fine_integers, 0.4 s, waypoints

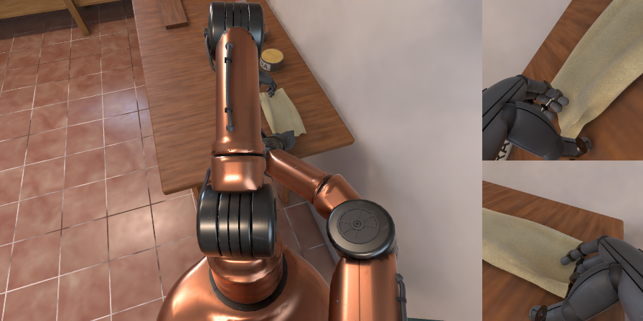R 253 484 801, 1 64 -77, 100 -2 0, 42, tips 13 2 104, 13 76 105, 6 36 63, -8 34 55. L 265 667 803, 1 2 -100, -100 1 -1, 47, tips 13 -10 104, 17 -69 105, 3 -70 105, -10 -68 102. Camera -1 63 1474, 15 48 -87, 96 -29 0
25349,48414,80080,-18375,-18071,-6645,4176,1285,172,10361,1260,7592,10467,550,3625,6254,-822,3398,5527,26485,66651,80269,-21949,22223,95,4660,1273,-1027,10447,1748,-6912,10488,337,-6982,10472,-1040,-6821,10226

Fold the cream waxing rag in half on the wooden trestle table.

25313,48341,81649,-18400,-18087,-6607,0,1496,3767,9782,1583,3926,9783,550,3625,5954,-823,3398,5327,26411,66619,82004,-21998,22300,131,3566,1273,-1527,10447,1747,-6205,10545,338,-6448,10515,-1040,-6321,10226
